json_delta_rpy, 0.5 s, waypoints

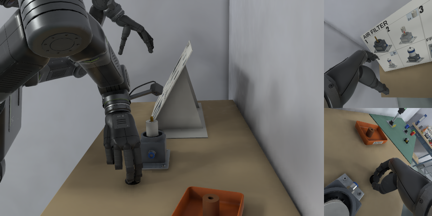R 388 -271 21, 1 0 -100, 0 -100 0, 21, tips 15 28 124, 24 64 126, 6 63 126, -10 40 66, -21 39 60. L 503 320 238, 0 0 -100, -100 0 0, 96, tips 15 12 123, 21 -106 124, 4 -106 125, -13 -107 122, -28 -104 102. Base. Camera 309 -964 357, 21 94 -26, 97 -23 -4

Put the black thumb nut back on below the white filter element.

{"right": {"position": {"x": 2.7, "y": 2.9, "z": 25.4}, "rotation": {"roll": 0.0, "pitch": 0.1, "yaw": 14.0}, "grip": 0.02, "thumb": {"thumb_x": 4.0, "thumb_y": 32.9, "thumb_z": -14.2}, "index": {"index_x": -2.2, "index_y": -18.1, "index_z": -6.8}, "middle": {"middle_x": -0.1, "middle_y": -16.2, "middle_z": -7.7}, "ring": {"ring_x": 0.1, "ring_y": -0.1, "ring_z": -5.6}, "little": {"little_x": 0.9, "little_y": 0.5, "little_z": -4.0}}, "left": {"position": {"x": 0.1, "y": -0.6, "z": 0.0}, "rotation": {"roll": 0.2, "pitch": -0.1, "yaw": 0.0}}, "base": {"forward": 0.2, "left": 0.0, "turn_left": 0.0}}
